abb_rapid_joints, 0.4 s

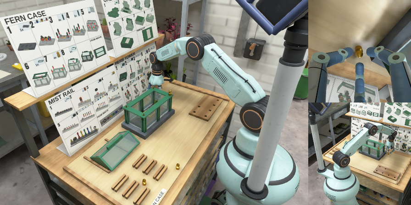R joints 20 54 65 7 60 -115, 598 -197 48, -2 10 -99, -1 99 10, 30, tips 0 -23 147, 20 12 147, -20 12 147. Torso joints 321. Base. Camera -25 793 810, 44 -69 -57, -84 -54 0
MoveAbsJ [20.1,54.4,65.0,7.3,60.2,-114.6], vmax, fine, tool0;
g_MoveTo 29.9;
Set_thumb [0.0,-22.7,146.6];
Set_index [19.8,11.8,146.9];
Set_middle [-20.0,11.7,146.9];
Set_torso [321.4];
Set_base [0.0,0.0,0.0];

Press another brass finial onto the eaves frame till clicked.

MoveAbsJ [20.0,55.6,65.5,7.4,58.5,-114.7], vmax, fine, tool0;
g_MoveTo 17.3;
Set_thumb [0.0,-16.5,146.6];
Set_index [13.8,8.2,147.0];
Set_middle [-15.0,8.7,146.9];
